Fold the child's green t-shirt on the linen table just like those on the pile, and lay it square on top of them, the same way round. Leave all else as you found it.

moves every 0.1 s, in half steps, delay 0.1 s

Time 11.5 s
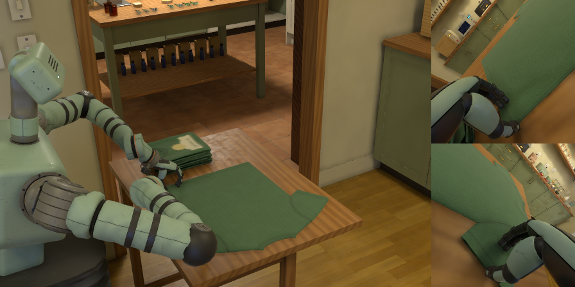C527 R468720540502600500600498505038t513514604i518565605m503564605e478673473 L450720612504600502411504455032t513483604i518438606m504438605e376659653

R503502499i500495500m500495500 L502500501i500506500m500505500
R504502498t500504500i500495500m500495500 L503500499t500496500i500507500m500505500
R504500498t500504500i500495500m500495500 L504502500t500496500i500507500m500505500
R504500500t500504500i500495500m500495500 Li500507499m500505500
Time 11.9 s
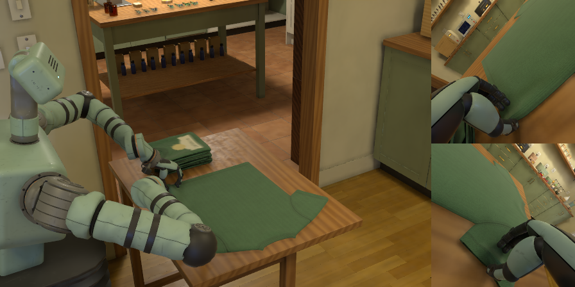C527 R468720540502600500600498505029t512518604i518560605m503559605e478673473 L450720613504600502411504455023t513479604i518444606m504444605e376659653

R504502500t500504500i500494500m500495500 L503502499t500496500i500507499m500505500
R505502499t500504500i500495500m500495500 L502502501t500496500i500507499m500505500
Rt500504500i500494500m500495500 L502502501t500496500i500505500m500505500
R503502499t500505500i500494500m500495500 L503502502t500496500i500505500m500505500
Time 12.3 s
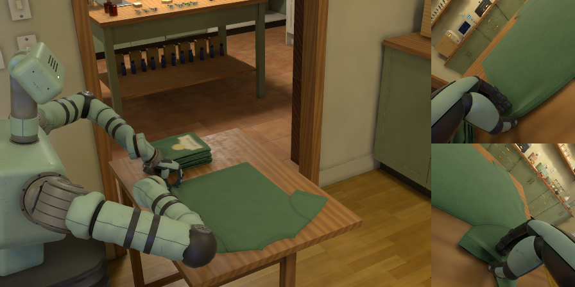C527 R470720540502600500600498505018t512522604i518553605m503552605e477673472 L451720613504600502411504455011t513475604i518452605m504451605e376659653

R504502500t500505500i500494500m500495500 L503502502t500495500i500505500m500505500
R504502500t500505500i500494500m500495500 L502502501i500505499m500505500
R503502499t500505500i500494500m500495500 L503502499t499494500i500506499m500505500
Rt500505500i500494499m500495500 Lt500493500m500505500
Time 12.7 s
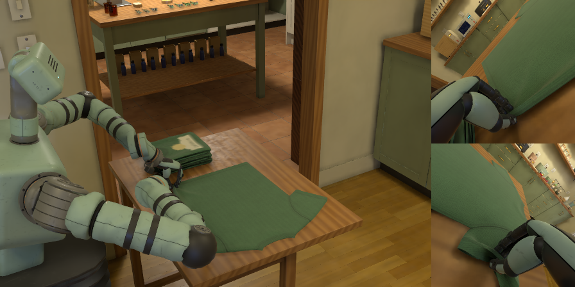C527 R471720541502600500600498505008t512526605i518547606m503547605e477673471 L452720614504600502411504455005t513473605i518457606m504455605e377659653

R498502499t500506500i500493498m500495500 Lt500497499m500505500
Rt500506500i500494498m500495500 L498502499t501486496i499507497m500504498
Rt500502500m500495500 Lt503472488i497517492m501509495
Rt501513496i499493497m500496498 Lt506460478i496524486m501512492
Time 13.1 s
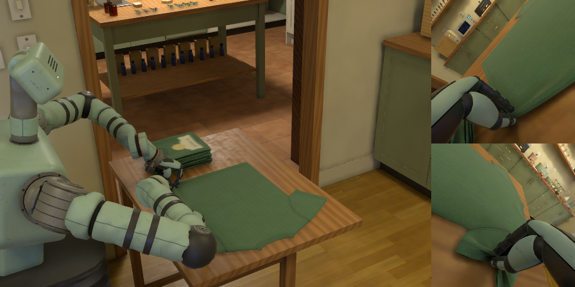C527 R471720541502600500600498505001t513529606i518542605m503542606e477673471 L453720614504600502411504455000t512472605i518459605m504459605e377659652

Rt503528488i498483492m501491495 Lt506459476i496525485m500513492
Rt505540478i497476486m502487492
Rt506540476i497474485m502486492
hold
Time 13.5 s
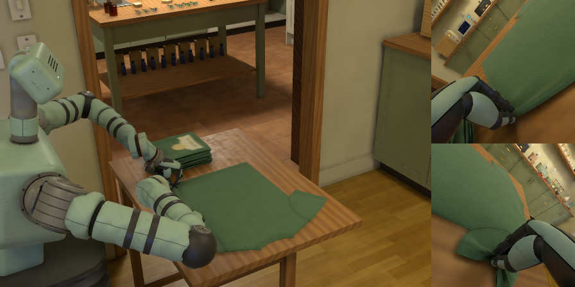C527 R471720541502600500600498505000t512530605i517542605m503541605e477673471 L453720614504600502411504455000t512471605i518459605m504459605e377659652

Rt506540476i497474484m502487492
Rm502487492
hold
hold
R498502499
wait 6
R500492500502498501500 L499496502499500502500
R502480501501494503500 L499490502498500503500
R503470502500492504500 L502486501498500503500
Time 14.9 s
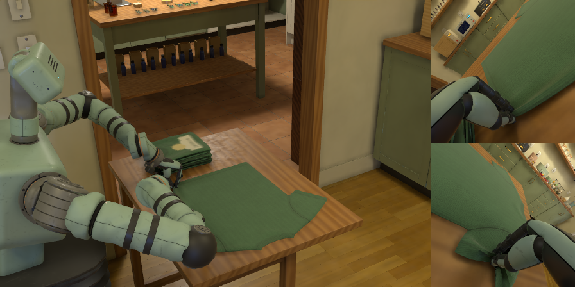C527 R472719541501600501600499506000t513530605i518542605m503541606e478672470 L452720614502600501411503455000t512471605i518459605m504459605e377659653

R505466503500492504500 L503482499497500505500
R510464503500492504500 L502480501496500507500
R511462505499490506500 L503480502496500507500
R515462507499488506500 L505480503498500508500
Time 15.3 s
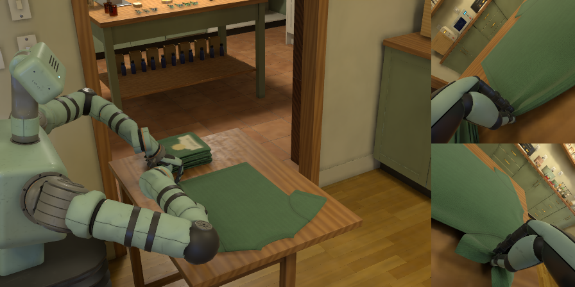C527 R474712542497600500599503513000t513530605i518542605m503541606e479667469 L453717615498600499411498455000t512471605i518459605m504459605e378655653

R518464509499488506500 L505482503498500508500
R522466511499486506500 L509482505497500510500
R525466513498484508500 L510482506495500511500
R531466514498484508500 L510482506493500512500
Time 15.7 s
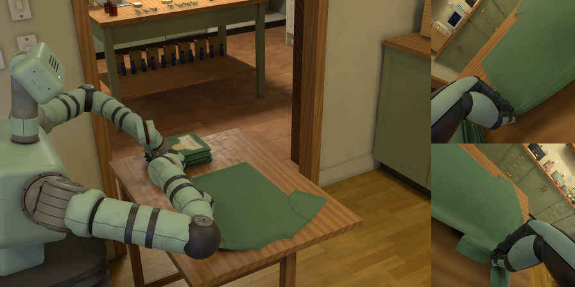C527 R478705544492600498597508523000t513530605i518542605m503541606e480663467 L455713616491600496411490455000t512471605i518459605m504459605e380652652

R535468516499484509500 L512484507494500510500
R536470517499484509500 L515484507494500510500
R536474517498484508500 L516486508495500511500
R537476520499486506500e501506517 L514488508497500510500
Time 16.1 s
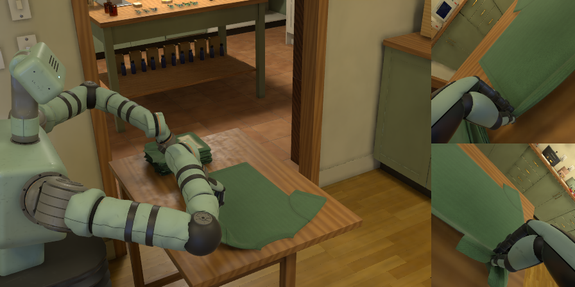C527 R485699547486599495593515533000t513530605i518542605m503541606e480661468 L457711617484598492412482456000t512471605i518459605m504460605e382650651

R535478519500488504500e502508520 L514488508496500507500
R532482517498488503500 L512488507496500507500
R528486512498490503500 L510490506497500505500
R515490507
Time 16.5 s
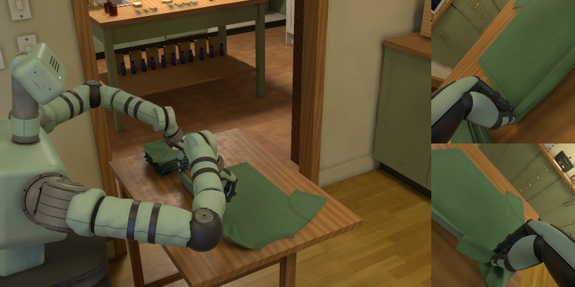C527 R493695551482598491588520542000t513530605i518542605m503541605e481661471 L461709619477597488414474456000t512471605i518459605m504460605e385649650

R503494502 L500496500
hold
hold
hold
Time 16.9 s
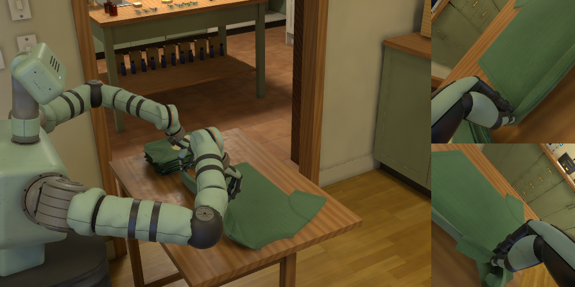C527 R495694552481598491587521544000t513530605i518542605m503541605e481661472 L462708619476596488414473457000t512471605i518459605m504460605e386649650

hold
R497496498
L496500500
hold
L498498499
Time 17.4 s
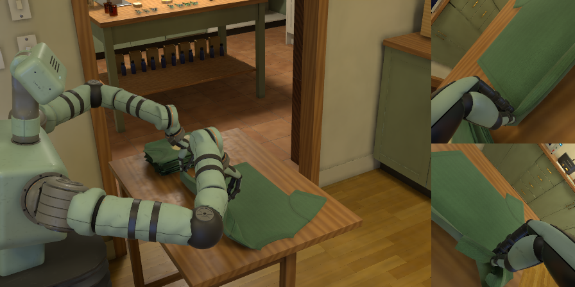C527 R495694552481598491587521544000t513530605i518542605m503541605e481661472 L461708619476596488414473457000t512471605i518459605m504460605e386649650

L498496499499500502500
L498496499
hold
hold
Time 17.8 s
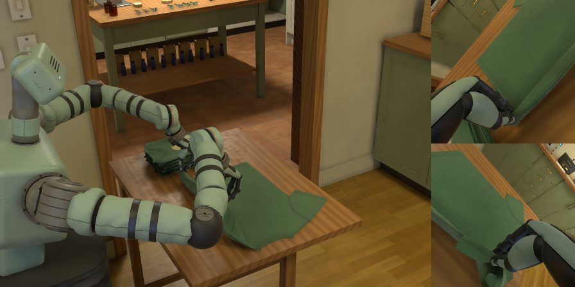C527 R495694552481598491587521544000t513530605i518542605m503541605e481661472 L461708619475596487414472457000t512471605i518459605m504460605e386649650

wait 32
R507498504499496502500 L502498501500500504500
R516500508498494503500 L505498503497500510500
R524504510497492505500 L510500503495500511500
R527506514497492505500 L511500505494500513500
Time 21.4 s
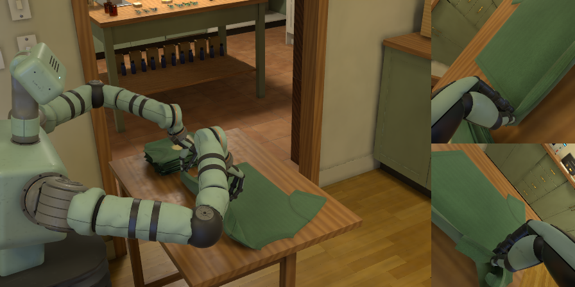C527 R498694554480597489586523546000t513530605i518542605m503541605e481661474 L462709620471595485416467457000t512471605i518460605m504460605e388649649

R527508514497490505500 L511500505492500514500
R527508514497490505500 L510500506492500514500
R528510515497490505500 L510502503493500515500
R528514515496488507500 L509504505492500516500
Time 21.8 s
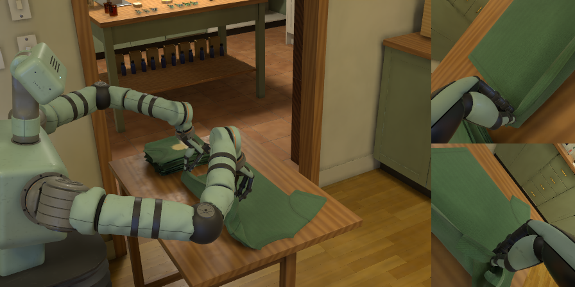C527 R505697557475596484580529553000t513530605i518542605m503541605e481663480 L465710621459589480421454460000t512471605i518460605m504460605e394650645

R528516512496488507500 L510504506492500516500
R527518514494488506500 L511504505492500516500
R524518514494488506500 L511506505492500516500
R522518513494490506500 L509506505492500516500
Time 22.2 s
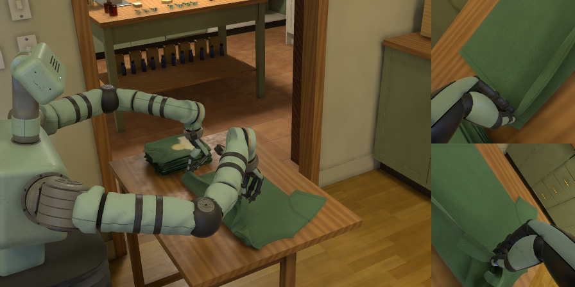C527 R511701560472593478573536558000t513530605i518542605m503540605e480664486 L467711622449582475427443463000t512471605i518460605m504460605e399651642

R520522510494490506500 L509508505493500515500
R520524510494490506500 L509508505493500515500
R518524509494492506500 L507508504494500513500
R514526508494492506500 L505510503494500513500
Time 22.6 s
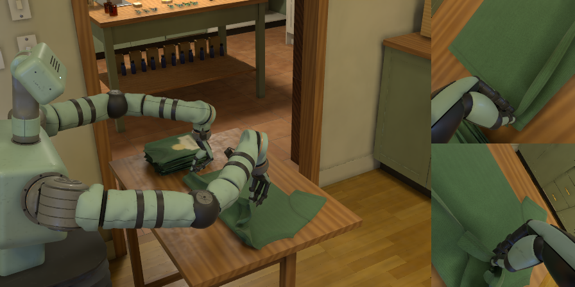C527 R516708563468590470566544561000t513530605i518542605m503540605e478664497 L470713624439573469435431467000t512471605i518460605m504460605e407654633

R512526507495492504500m501487492 L505510503495500511500
R510524506495492504500 L506508501495500511500
R509522505495494504500 L504506500495500509500
R505518503496494502500t505541476i496474484 L500506500496500507500
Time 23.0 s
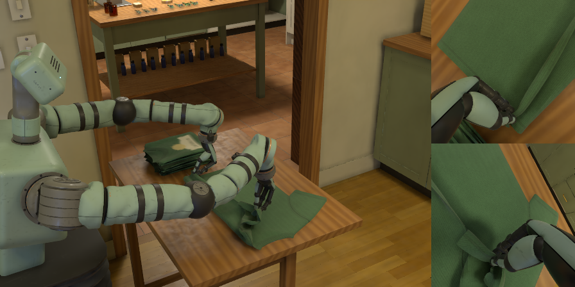C527 R519713565466587465560549563000t513530605i518542605m504540605e476664505 L471716624433566466441425470000t512471605i518460605m504460605e413656626

R500508500
hold
hold
hold
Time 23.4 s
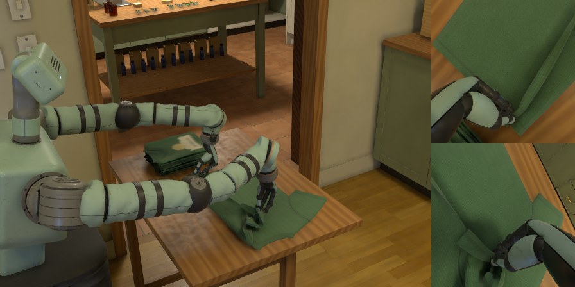C527 R520716565466587464559550564000t513530605i518542605m504540605e474663509 L472717624432564465443423471000t512471605i518460605m504460605e416657621

hold
R496496495
R494494494
hold
hold
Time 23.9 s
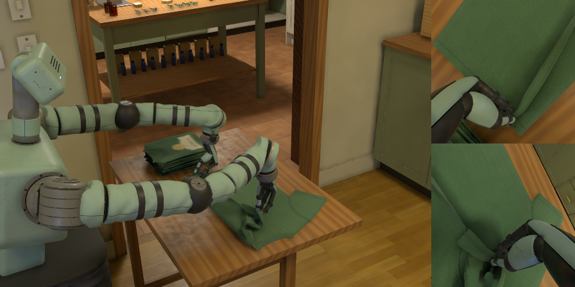C527 R520715565466587464559550564000t513530605i518542605m504540605e474663508 L472717625432564465443423471000t512471605i518460605m504460605e416657621

hold
R495496497501500498500t505538478i496476486m501489493 L494496499502500497500t506461478i497522487m501511493
R497496498505500496500t502522490i498490495m500500498 L496496500505500491500t503476489i499509495m500500497
R498496499506500494500t500497498i500513501m500516500 L498494499507500488500t501499498i500487502m500485501
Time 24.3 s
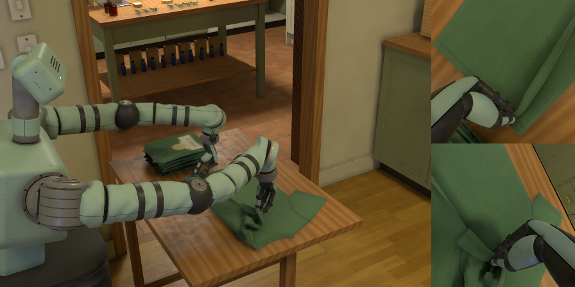C527 R520715565467587464559549564000t513530605i518542605m503540605e475664507 L472717625433566466441425470000t512471605i518460605m503460605e414657624

R498496499506500494500t499484499i500521500m500521501 L498494499507500485500t500511499i499480501m500480501
R500496500509500494500t500480499i501522499m500518499 L497494501507500485500t500516500i497480500m500481501
R500498500510500492500t500484501m500513500 L499494502508500484500t500514501i498486499m500489500
R500498500510500492500t500494500i500506499 L500494500509500482500t500506500i499494499m500496499
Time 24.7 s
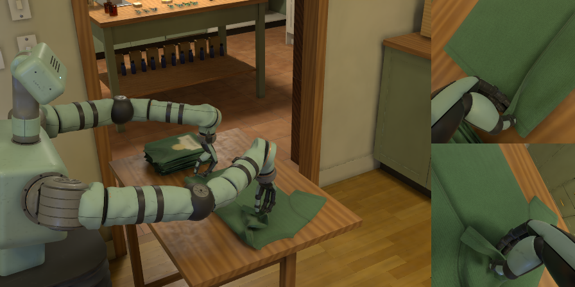C527 R521715565471591469562542567032t513517604i518562605m503560605e476666502 L473716625440575470434433466027t513480604i518441606m503440605e409655631

R500496500509500494500i500501500m500503500 L500494500509500482500
R502498501507500492500 L502496501508500484500e486492515
R502498501508500491500 L502496501508500484500i500501500
R500496500509500494500 L500496500508500484500
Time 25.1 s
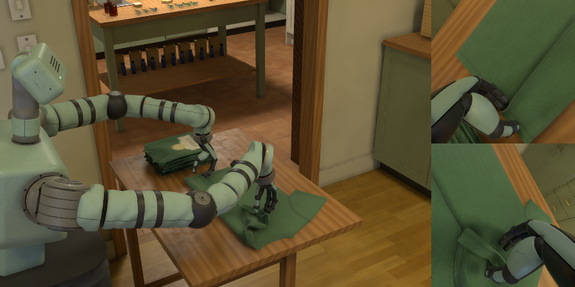C527 R522716566476594474564535569039t513514604i518565605m503565605e477668499 L474716626450583475426444462033t513483604i517438605m503438605e405654636

R500496500509500494500 L500496500507498485500
R500496500506500494500 L500496500506500487500
R500498500505500496500 L500496500505500489500
R498498499504500498500
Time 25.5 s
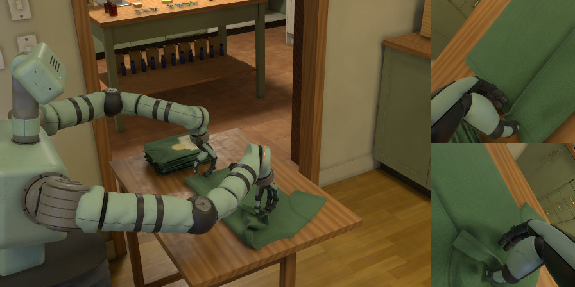C527 R522716567481596479565528570039t513514604i518565605m503565605e477669496 L475716626459589480421455460033t513483604i517439605m503438605e401653639

L498496499501500498500
hold
hold
hold
R498496499
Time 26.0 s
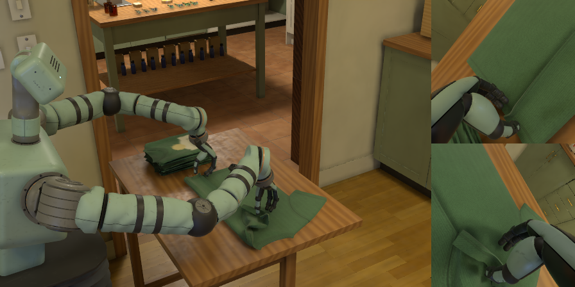C527 R523716567482596481566526571039t513514604i518565605m503565605e477670495 L475716626462590481419457459033t513483604i517439605m503438605e400653640

R500496500
hold
hold
hold
R497498498503502495500 L498496499504500493500
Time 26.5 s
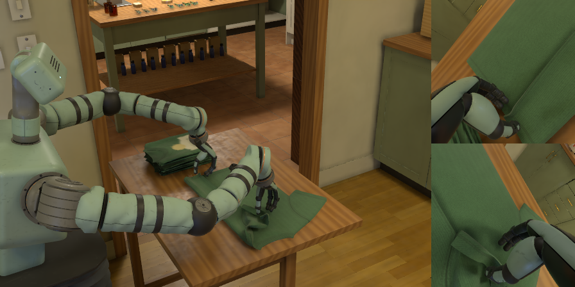C527 R523716567482596481566526571039t513514604i518565605m503565605e477670495 L475716626462590481419457459033t513483604i517439605m503438605e400653640

R498498496507504492500 L498496499507500485500
R498498496511504490500 L497498498509500482500
R499498497512504488500 L498500499510500480500
R502498497512504488500 L500500500510500480500
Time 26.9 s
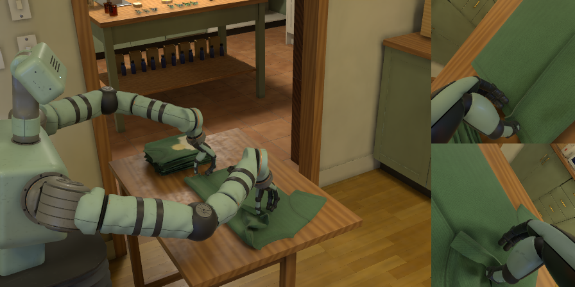C527 R523716567487598486568520570039t513514604i518565605m503565605e477672492 L475717626470594485416467457033t513483604i517439605m503438605e397652642

R502500497512506488500 L500500500511500478500
R503500499513506487500 L502500501513500475500
R504500498513506487500 L502500501513500475500
R505498499513506487500 L502500501512500477500
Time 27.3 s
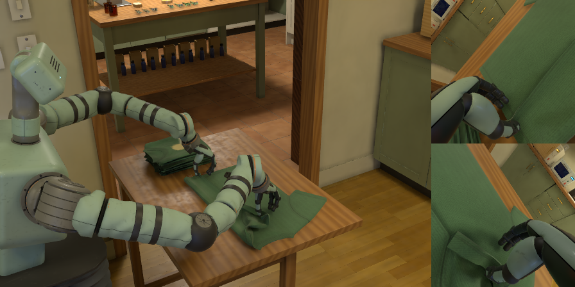C527 R524717567496600495572507569039t513514604i518565605m503565605e477675486 L476717627487599493412485455033t513483604i517439605m503438605e393654646

R507500500511506490500 L504498500510500480500
R511498502507504492500 L508498502506500487500
R516498505505504496500 L510500506504500493500
R519500507504504498500 L512500507502500497500
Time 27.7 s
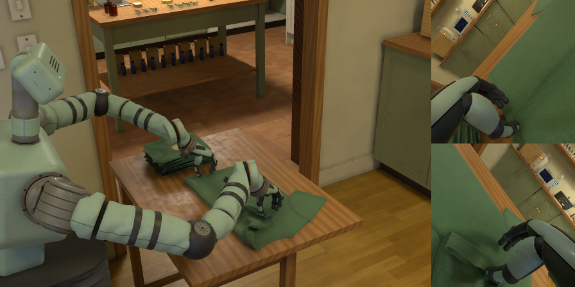C527 R527717568504600503576495565039t513514604i518565605m503565605e476677484 L479718628501600501411502455033t513483604i517439605m503438605e390656647

R524500507502504497500 L515498507502500497500
R525498508502504497500 L515498507503500495500
R524496510502504497500 L515498509
R524496510502506497500 L517498510502500497500
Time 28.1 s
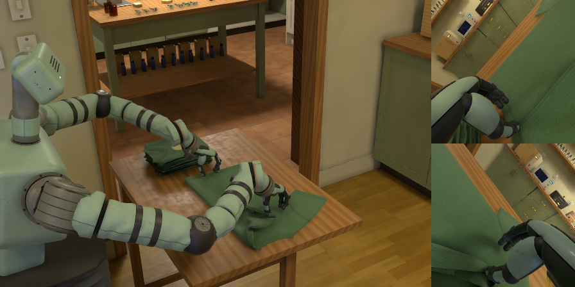C527 R533718570505600505577493563039t513514604i518565605m503565605e476677487 L482718630504600502411505455033t513483604i517439605m503438605e392657646

R524496510502506497500 L518496509501500494500
R522496511502504497500 L516496508
R516496508503502495500 L515496509502500497500
R514492508503500495500 L516492508
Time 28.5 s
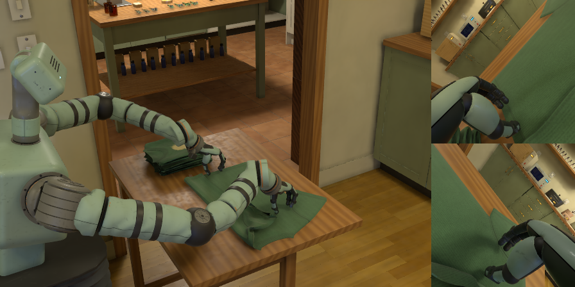C527 R539718573507600506579490560039t513514604i518565605m503565605e475675494 L487718632507600503411508455033t513483604i517439605m503438605e394658644

R512488507503500495500 L517488506
R510484506503498495500 L516484508
R508482507503498495500 L516482508
R506480506503498495500 L515480507
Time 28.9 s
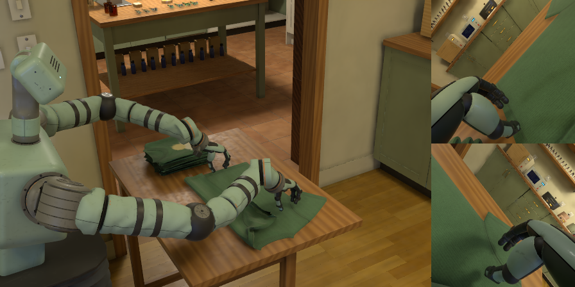C527 R542716574511599508578486561039t513514604i518565605m503565605e476673496 L491716634507600504411508455033t513483604i517439605m503438605e397658642

R504478505 L515478507
R502480504504498498500 L512478507
R502482504504498498500 L510482506e513490489
L505488503
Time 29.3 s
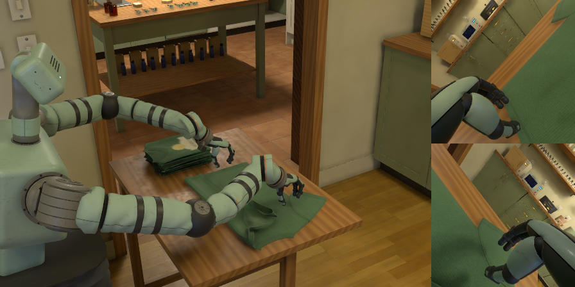C527 R544713576513599510577483561039t513514604i518565605m503565605e476672497 L494713636507600504411508455033t513483604i517439605m503438605e398656641

hold
R497496498
hold
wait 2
B502500500
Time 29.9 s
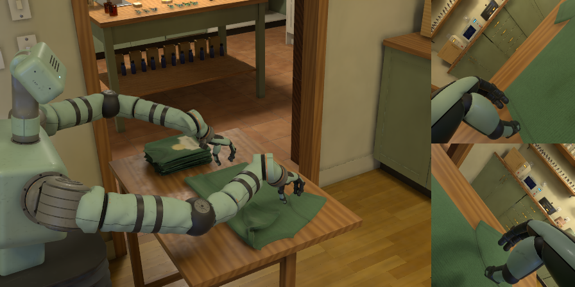C527 R544712576513598511577483561039t513514604i518565605m503565605e476671497 L495712637508600504411508455033t513483604i517439605m503438605e399655641

B510500500
B523500500
B535500500
B542500501
